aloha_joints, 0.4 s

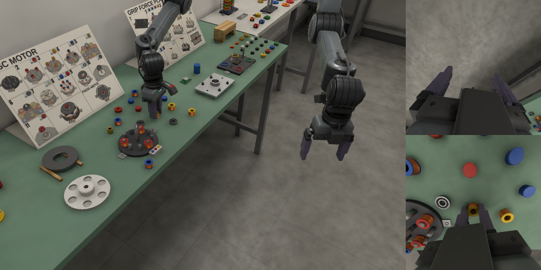R joints -28 2 22 103 -42 -73 136, 228 -345 22, 0 -1 -100, -92 39 -1, 27. L joints 25 -4 -8 69 1 -94 8, 570 168 146, 0 0 -100, 0 -100 0, 94. Torso joints 611. Base. Camera 1244 -185 788, -76 2 -65, 0 100 3
[0.438, -0.062, -0.134, 1.198, 0.011, -1.640, 0.137, 1.00, -0.485, 0.033, 0.376, 1.806, -0.740, -1.282, 2.366, 0.29, 0.611, 0.000, 0.000, 0.000]

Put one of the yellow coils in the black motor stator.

[0.439, -0.062, -0.133, 1.198, 0.010, -1.640, 0.137, 1.00, -0.450, -0.016, 0.474, 1.866, -0.996, -1.351, 2.516, 0.20, 0.611, 0.000, 0.000, 0.000]
